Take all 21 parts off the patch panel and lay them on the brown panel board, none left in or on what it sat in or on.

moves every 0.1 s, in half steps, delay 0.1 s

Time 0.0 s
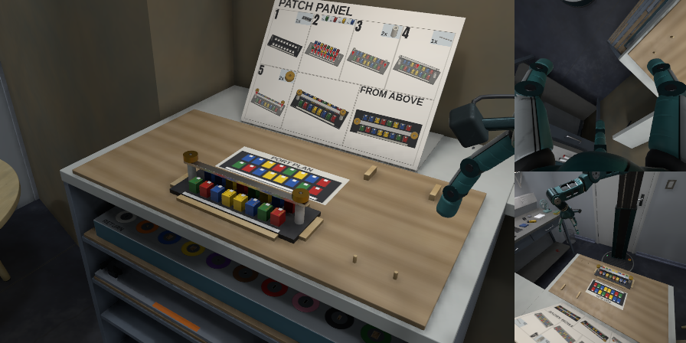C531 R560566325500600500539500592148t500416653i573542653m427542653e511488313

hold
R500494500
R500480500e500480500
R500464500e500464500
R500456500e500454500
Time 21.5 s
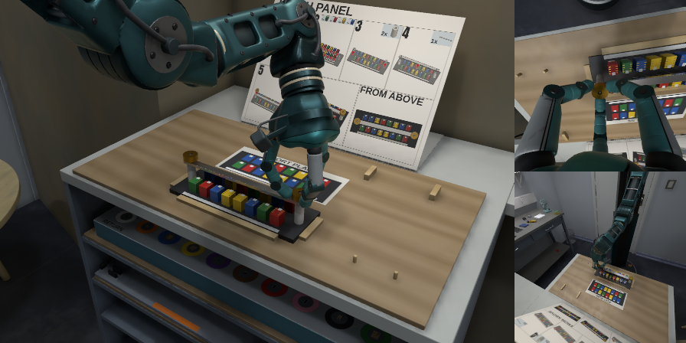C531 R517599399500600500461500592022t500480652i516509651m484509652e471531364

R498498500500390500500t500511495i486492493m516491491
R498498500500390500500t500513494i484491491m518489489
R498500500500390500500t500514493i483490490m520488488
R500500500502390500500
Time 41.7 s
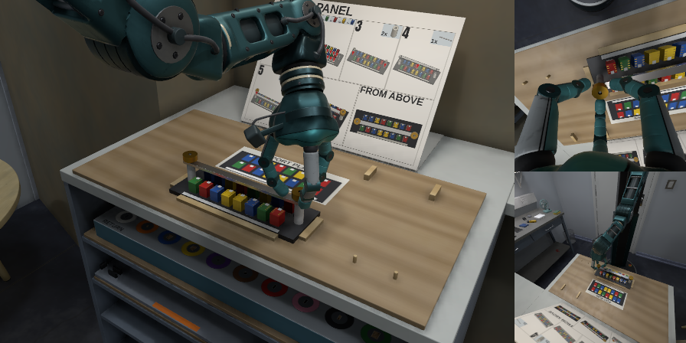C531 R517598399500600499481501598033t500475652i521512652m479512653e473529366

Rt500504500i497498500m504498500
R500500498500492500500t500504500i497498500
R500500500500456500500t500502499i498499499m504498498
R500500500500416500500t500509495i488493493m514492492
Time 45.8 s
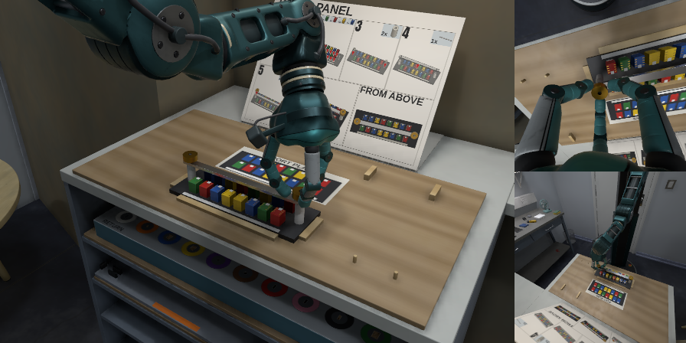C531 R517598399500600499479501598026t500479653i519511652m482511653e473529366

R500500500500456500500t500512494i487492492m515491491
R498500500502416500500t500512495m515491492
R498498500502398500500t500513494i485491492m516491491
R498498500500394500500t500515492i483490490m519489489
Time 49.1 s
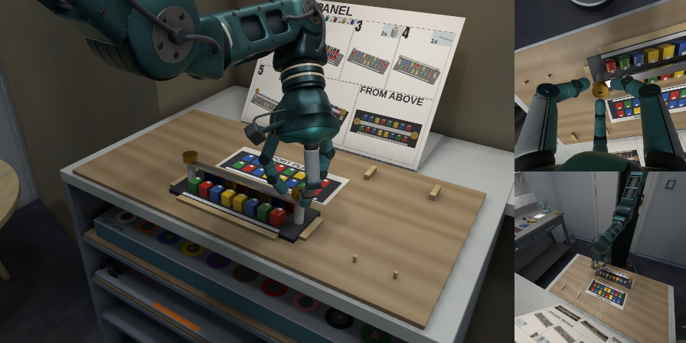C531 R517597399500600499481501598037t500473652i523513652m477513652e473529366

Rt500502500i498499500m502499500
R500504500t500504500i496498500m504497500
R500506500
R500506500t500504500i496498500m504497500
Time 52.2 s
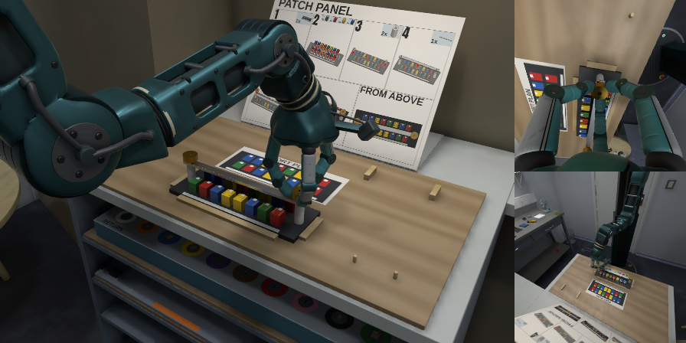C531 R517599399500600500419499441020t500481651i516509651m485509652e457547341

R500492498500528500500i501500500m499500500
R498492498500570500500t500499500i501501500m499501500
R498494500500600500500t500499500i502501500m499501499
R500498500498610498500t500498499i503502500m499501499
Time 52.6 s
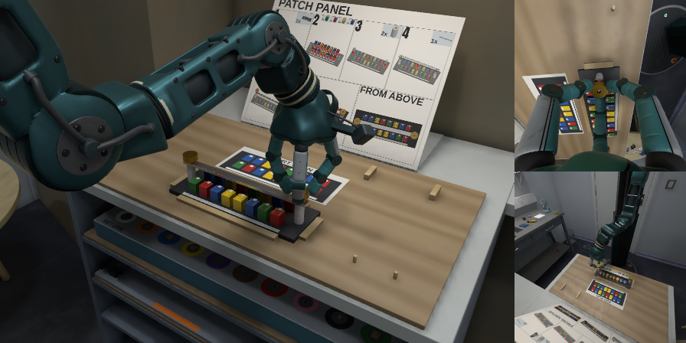C531 R517597398499600500404499472025t500478652i517510652m482510652e457547343

R500500500498610498500t500495500i505503501m494503500
R500500502500610500500
R500500502500610500500t500497501i504502501
R500500500498610500500
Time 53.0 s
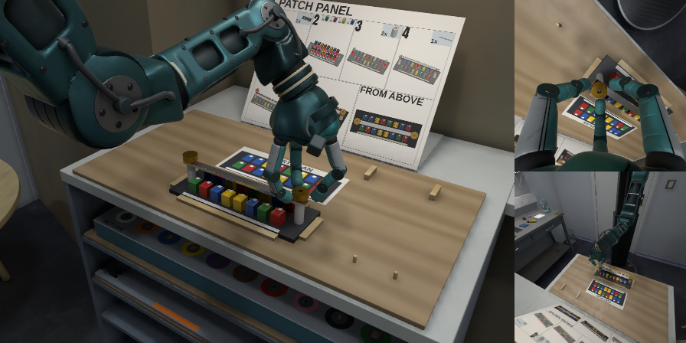C531 R517597399500600500414500552035t500473652i522512652m478513652e461542353

R500500500498586500500
R500498500498542500500
hold
R500500500500500500500
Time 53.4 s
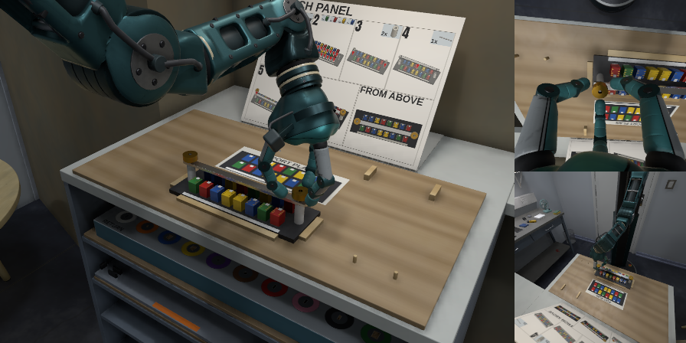C531 R517597399500600499449501586037t500473652i523513653m477514652e468535362

hold
R500500500
hold
hold
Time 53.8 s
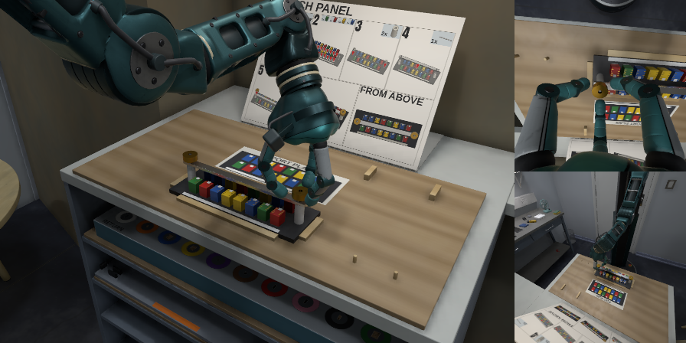C531 R517597399500600499449501586037t500473652i523513653m477514652e468534362

R500502500
hold
R500500502
hold
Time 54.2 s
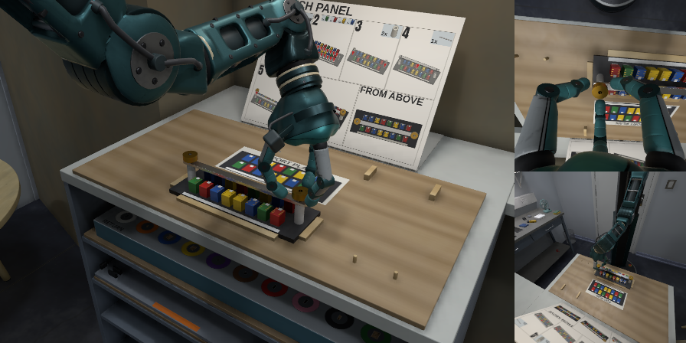C531 R517598399500600499449501586037t500473652i523513653m477514652e468534362

hold
R500504498t500502500i497498500m502499500
R500508498t500504500i495497500m504498500
Rt500504500
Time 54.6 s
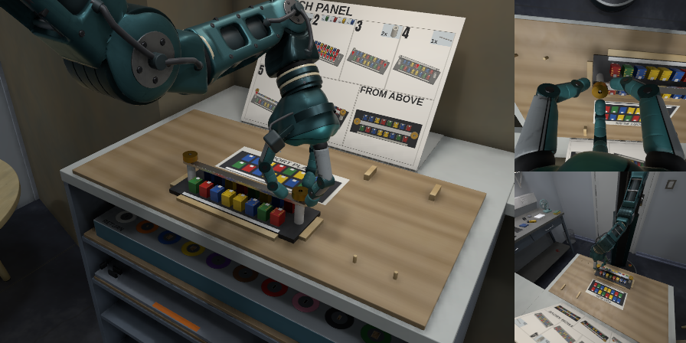C531 R517598399500600499449501586035t500474652i522513653m477513652e468534362

Rt500504500i495497500m504498500
R500500500t500504500m504498500
R500500500500492500500t500503499i495497498m504498498
R500500500500454500500t500511495i484491491m515492492
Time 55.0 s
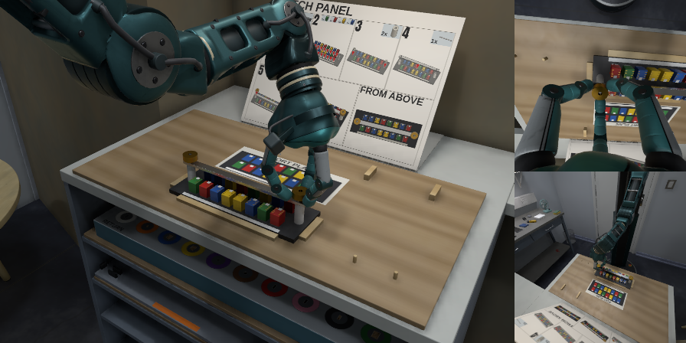C531 R517599399500600499448501586025t500479652i517510653m482511652e468534362

R500500500500412502500t500512494i482489489m517490490
R500500498500392500500t500513493i480489488m517490490
R500498498502388500500t500518491i476486484m522487486
R500498498502388500500t500519490i474485482m524486484
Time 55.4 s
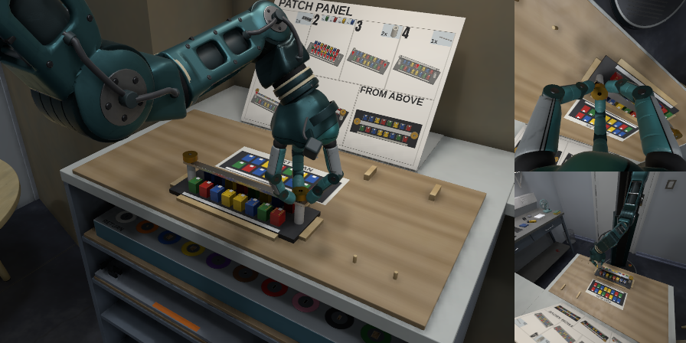C531 R517599399499600499407500538020t500481651i515509652m484509651e462541355

R502498500502388500500t500520490
R500498500500392500500
R500498500502398500500t500519490i475485483m523486485
R502498500502434500500
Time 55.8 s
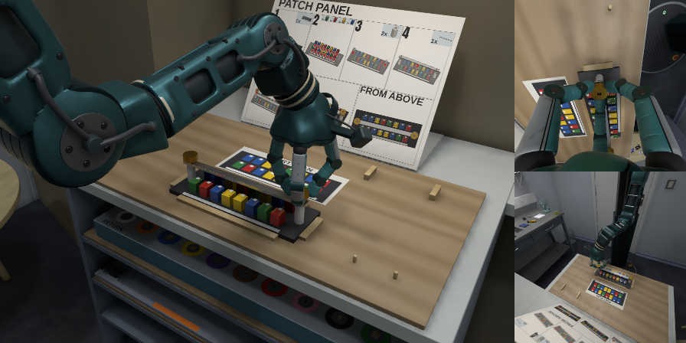C531 R517599399500600499409499459019t500481651i515509651m485509650e457546344

R502498500502474500500i476486483m522487486
R500498500t500517492i478487486m520488488
Rt500512494i484490490m514491492
Rm514491492
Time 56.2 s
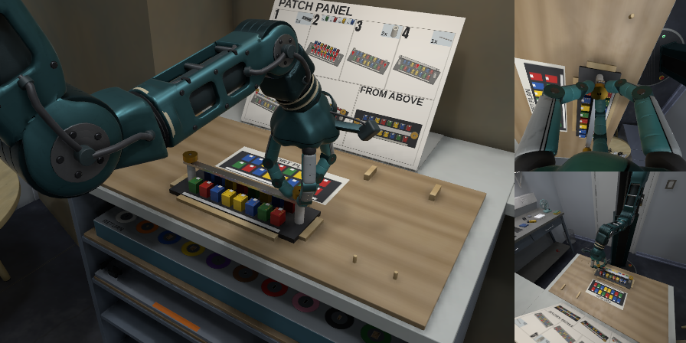C531 R517599399500600500419500441020t500481651i515509651m484509651e457547341

Rm514491492
Ri484490490m514491492
R500498498
hold
Rt500513494i484489490m515490492
Ri484489490m515490492
Ri484489490m515490492
Rt500507497i491494495m508494496
R500496500500504500500t500501500i499499500m501499500
R498494498500524500500t500499500i501500500m499500500
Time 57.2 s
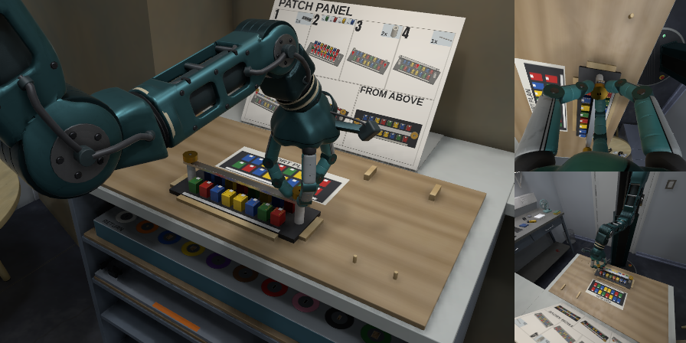C531 R517599398500600500419500441021t500480651i515509652m484509651e457547341

R498494498500564500500t500499500i501501500m499501500
R500494500498596500500t500499499i502501499m499501499
R500496500498606500500t500499499i503502500m498501499
R500498502500608498500t500496499i506504500m496502499
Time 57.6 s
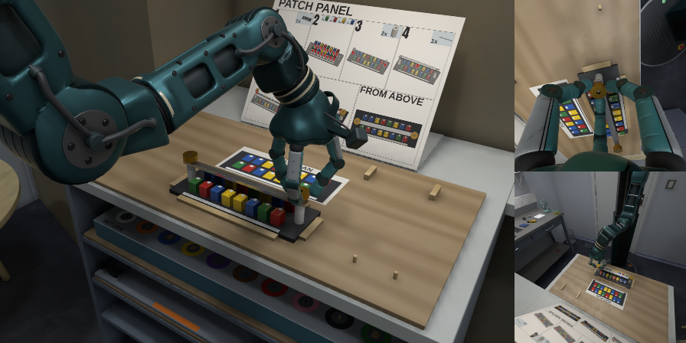C531 R517597398499600500401499489026t500477652i517510652m481511652e457546345

R500500502500608498500t500495501m495503501
R500500502500606500500t500497501i504503501m496502501
R500500502500606500500
R500500502498606500500
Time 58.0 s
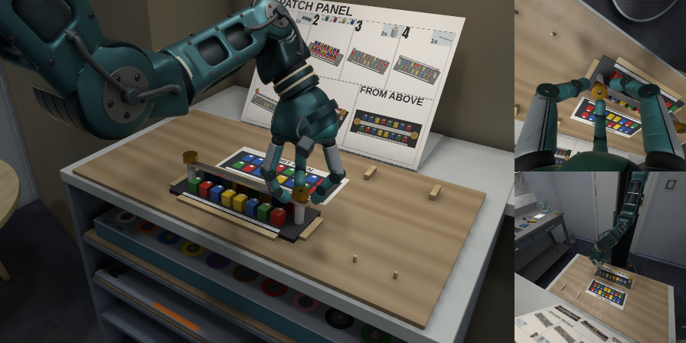C531 R517598398500600500423500564037t500473652i522513652m477513652e462540355

R500498500498608500500
R502498500498588500500
R502498498500544500500
R500500498500512502500
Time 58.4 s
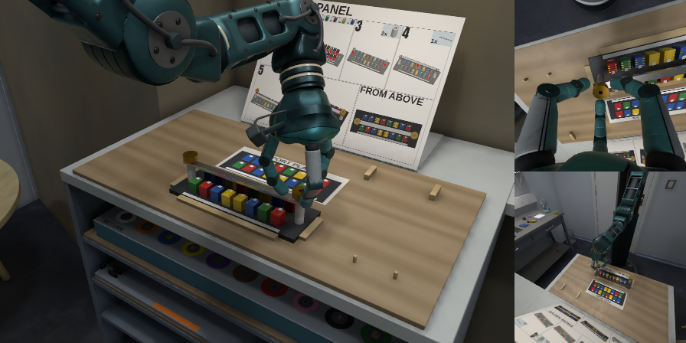C531 R517597398500600499481501598037t500473652i523513653m477513652e472530365

hold
R500498502
hold
R500502502t500504500i495497500m504498500
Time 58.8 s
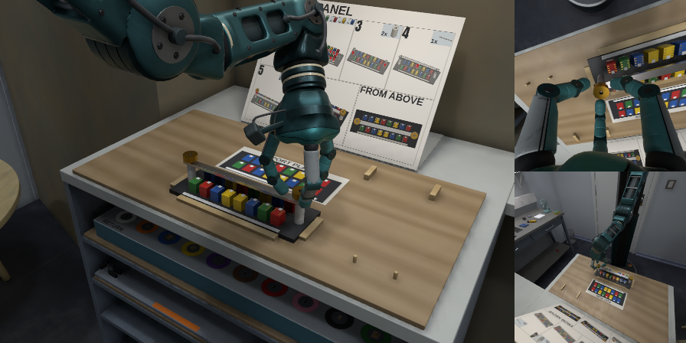C531 R517597398500600499483501598037t500473652i523513653m477513652e473529365

R498506502
R499508504t500504500
Rt500504500i496498499m504498500
Rt500504500m504498500
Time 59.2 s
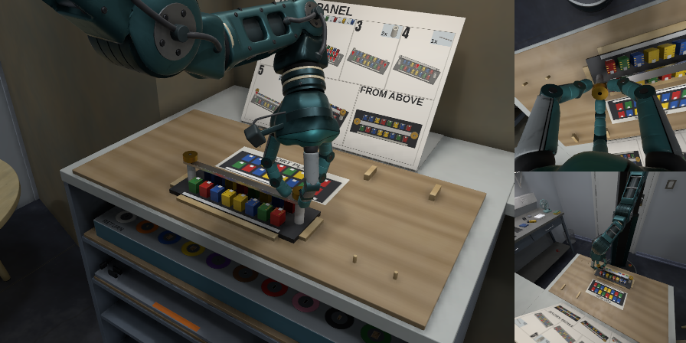C531 R517599399500600499483500598028t500478652i518511653m480511652e473529366

Rt500503499i495497498m504498499
R500500500500480500500t500511495i485492493m514492493
R500500500500436500500t500515492i480489488m519489488
R500500500502404500500t500513494i483490490m517490490
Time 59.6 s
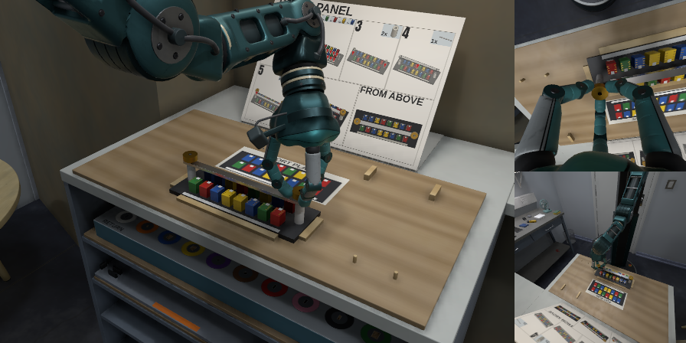C531 R517599399499600499471500596021t500480652i515509652m483510652e472530366

R498498500502392500500t500513494i483490490
R498498500500392498500t500515493i480488488m519489489
R498500500500392498500t500517492i478487486m521488487
R498498500502390500500t500518491i477486485m522487486
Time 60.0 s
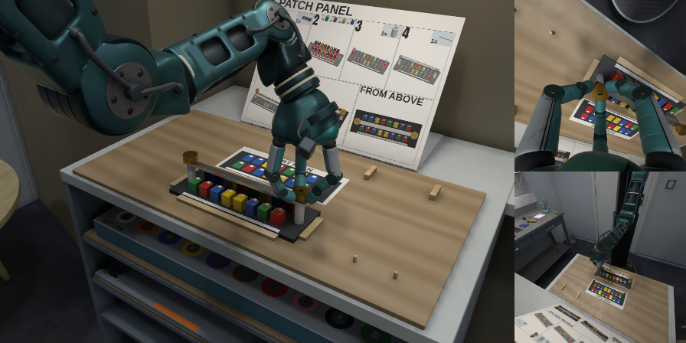C531 R517599399500600499412500547020t500481651i515509651m484509651e463540356

R498498500502390500500
R498500500502392500500t500517491i477487485
R498498500502392500500m521488487
R500498500502412500500
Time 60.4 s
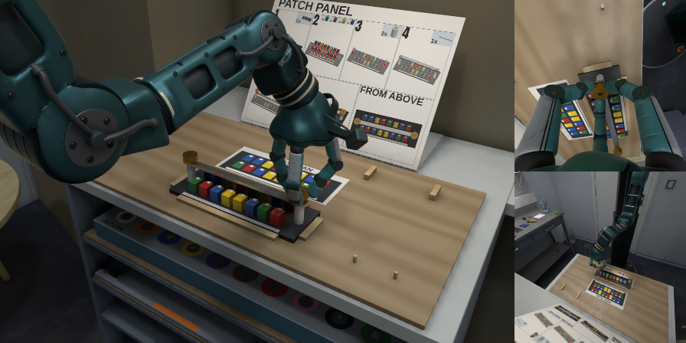C531 R517599399500600499405499468020t500481651i515509651m484509651e457546345

R500498502502454500500
R500498502t500514493i480488487m518489489
Rt500511495i484490491m514492492
hold
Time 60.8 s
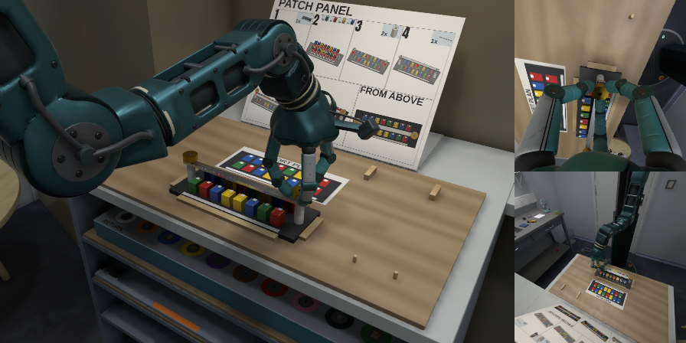C531 R517599399500600499419500441020t500481651i515509651m484509651e457547342

Rt500506497i491494495m508495496
R498496500500504502500t500501500i499499500m501499500
R498496500500524502500t500499500i501500500m499500500
R498496500500564500500t500499500i501501500
R498496500500594500500t500499499i501501499m499501499
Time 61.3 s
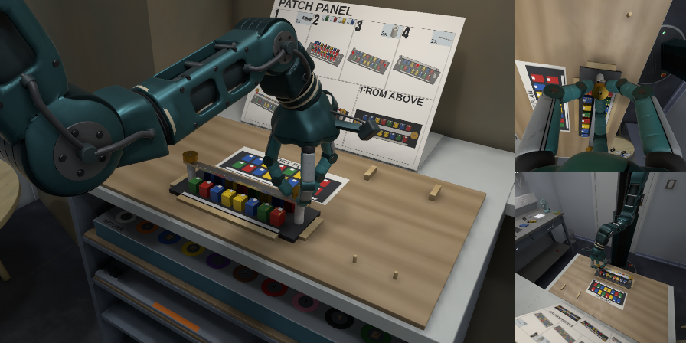C531 R517598399499600500415499447024t500479652i517510652m482510652e457547342

R498496500500604498500t500498499i501501499m498501499
R500498500498606498500t500495500i505503500m496503501
R502500500498608500500t500495501m495503501
R502500502498608500500
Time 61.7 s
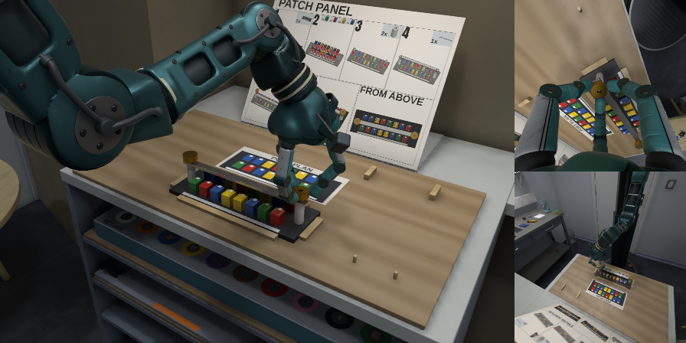C531 R517598399500600500402500517029t500476651i519511652m481511651e459544350

R500500500498608500500
R500498500498606500500i501501500
R500498500500606500500
R500498500498586500500
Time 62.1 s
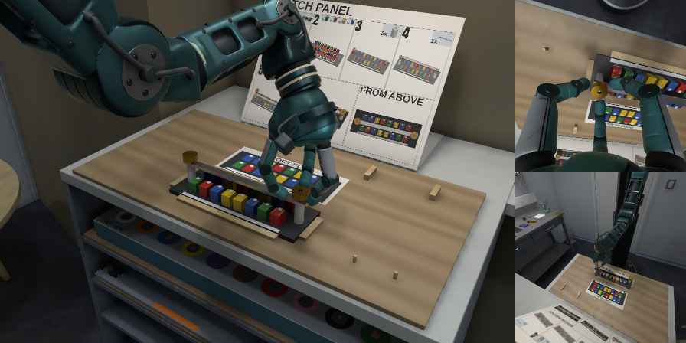C531 R517598399500600500444500583037t500473652i523513652m477513652e467535361

R502498498498544500500
hold
hold
hold
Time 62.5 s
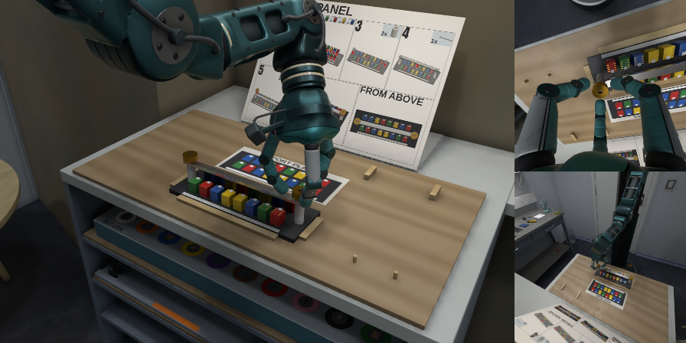C531 R517597399500600499481501598037t500473652i523513652m477513652e473530365

R500500500500500500500
R500502500t500502500i499499500m501499500
R500506500t500505500i496498500m503498500
R500508500
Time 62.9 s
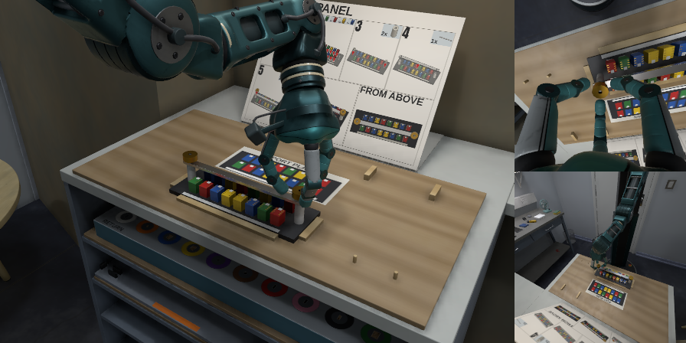C531 R517597399500600499481501598037t500473652i523513652m477513652e473529366

Rt500505500i496498500m503498500
R498502500t500504500i496498500m503498500
Rm503498500
R500500500500494500500t500502499i498499499m502499499
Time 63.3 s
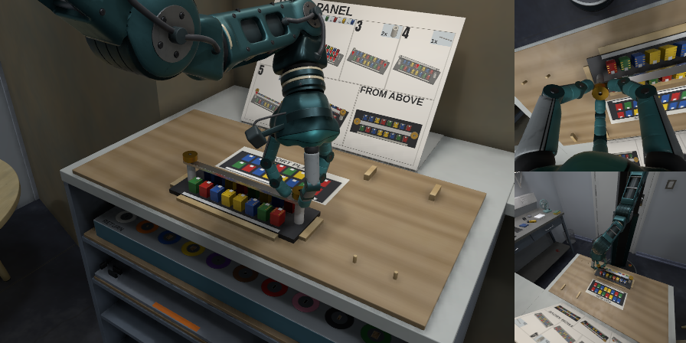C531 R517599399500600499480501598026t500480652i519511652m481511652e473529366

R500500500500460500500t500509496i489493494m511493494
R500500500500418500500t500517492i480488488m520488488
R500500500500398500500t500519490i477487485m522487486
R500498500500394500500i478487486
